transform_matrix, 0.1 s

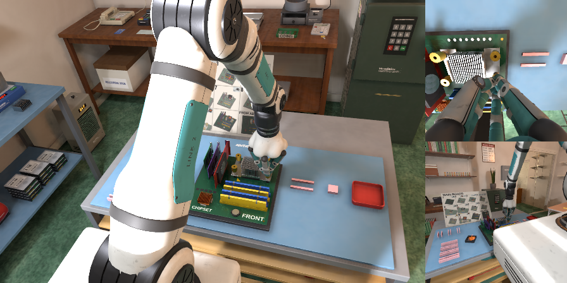R 553 -92 88, 2 -1 -100, -82 -57 -1, 0, tips 0 -8 146, 8 -6 151, 3 2 149, -5 7 151, -7 -2 150. Base. Camera -115 -197 792, 70 28 -65, 29 -95 -10
matrix: 0.565 -0.825 0.019 0.553 -0.825 -0.566 -0.008 -0.092 0.017 -0.011 -1.000 0.088; gripper: 0.000; thumb: 0.000 -0.008 0.146; index: 0.008 -0.006 0.151; middle: 0.003 0.002 0.149; ring: -0.005 0.007 0.151; little: -0.007 -0.002 0.150
base: 0.000 0.000 0.000

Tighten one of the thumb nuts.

matrix: 0.587 -0.809 0.019 0.555 -0.809 -0.587 -0.008 -0.091 0.018 -0.011 -1.000 0.087; gripper: 0.040; thumb: 0.000 0.015 0.129; index: -0.034 0.011 0.118; middle: -0.021 -0.028 0.118; ring: 0.020 -0.027 0.118; little: 0.032 0.010 0.118
